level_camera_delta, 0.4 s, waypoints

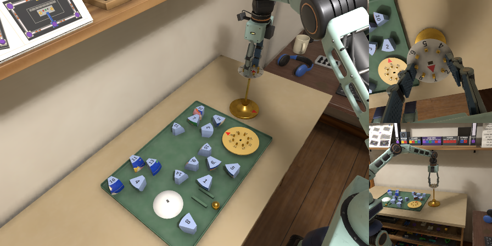R 243 562 850, 0 100 0, 58 0 82, 65. Base. Camera 791, -2 72 70, 100 3 0

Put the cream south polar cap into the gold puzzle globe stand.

R501506499499500501486 B500500500
